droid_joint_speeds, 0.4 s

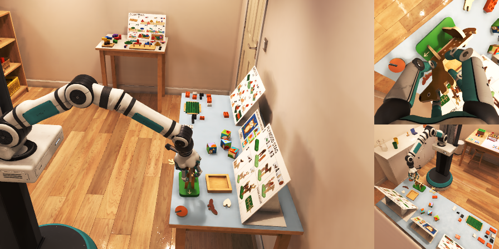R joints 1 52 68 22 53 -15, 774 66 140, 15 30 -94, 99 2 16, 40, tips 0 -14 147, 39 -12 146, 21 28 149, -20 28 148, -38 -12 147. Torso joints 644. Base. Camera 744 -1016 1048, 1 85 -52, 100 2 5

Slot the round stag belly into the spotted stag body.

[0.00, -0.14, -0.04, -0.05, 0.17, 0.08, 0.77, 0.000, 0.000, 0.000, 0.000, 0.000, 0.000, -0.002, -0.002, -0.002, 0.000, 0.000, 0.000, 0.000, 0.000, 0.000, 0.000, 0.000, 0.000, 0.000]
